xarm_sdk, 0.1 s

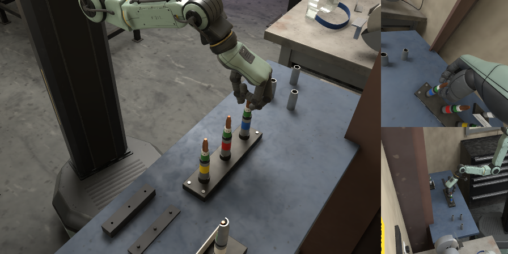R 586 198 154, 0 -1 -100, 87 50 0, 14, tips 19 39 149, 30 72 150, 8 73 150, -13 48 79. Base. Camera 1077 -351 767, -57 43 -70, 60 80 0
arm.set_servo_cartesian([585.5, 198.3, 153.8, -179.8, 0.3, 119.9])
arm.set_gripper_position(104)
arm.move_thumb(19.3, 39.4, 148.5)
arm.move_index(30.3, 72.5, 149.9)
arm.move_middle(7.8, 72.6, 150.1)
arm.move_ring(-13.3, 48.1, 79.0)
base.move(0.0, 0.0, 0.0)

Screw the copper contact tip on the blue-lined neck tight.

arm.set_servo_cartesian([585.6, 197.0, 152.7, -179.6, -0.2, 135.4])
arm.move_thumb(19.6, 40.0, 148.5)
arm.move_index(30.3, 71.9, 149.7)
arm.move_middle(7.7, 72.5, 150.1)
arm.move_ring(-13.3, 47.9, 79.3)
